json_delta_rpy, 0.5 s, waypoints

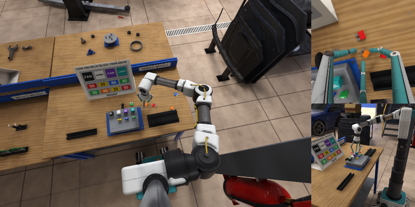R 543 -12 36, 7 7 -100, -70 -71 -10, 47, tips 0 -30 199, 26 15 199, -26 15 200. Base. Camera 38 -14 1134, 40 -7 -91, -18 -98 0

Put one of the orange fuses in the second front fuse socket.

{"arm": {"position": {"x": -14.0, "y": -16.3, "z": 15.6}, "rotation": {"roll": 30.0, "pitch": -25.6, "yaw": -6.5}, "grip": 0.26, "thumb": {"thumb_x": 0.0, "thumb_y": 0.4, "thumb_z": 0.3}, "index": {"index_x": -0.4, "index_y": -0.1, "index_z": -0.1}, "middle": {"middle_x": 1.0, "middle_y": -0.1, "middle_z": 0.0}}, "base": {"forward": 0.0, "left": 0.2, "turn_left": 0.0}}
